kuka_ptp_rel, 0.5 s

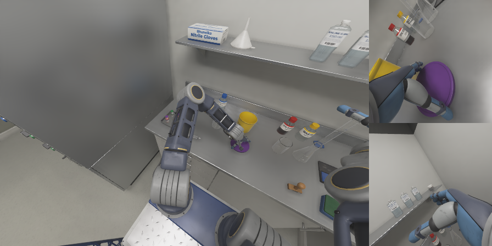R joints 12 -45 -3 146 16 -13 64, 501 -203 564, 94 32 -6, 33 -94 12, 81, tips 13 -10 103, 18 89 104, 3 90 105, -11 90 102. L joints 25 70 54 111 56 -31 -106, 690 -47 8, -5 4 -100, -80 59 6, 81, tips 14 12 103, 22 -121 81, 3 -123 91, -15 -121 82. Torso joints 657. Camera 128 41 745, 56 34 -76, 52 -85 0

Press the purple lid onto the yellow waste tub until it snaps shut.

L: PTP_REL {A1 -0.08, A2 -2.56, A3 0.09, A4 0.69, A5 2.46, A6 0.96, A7 -0.51}
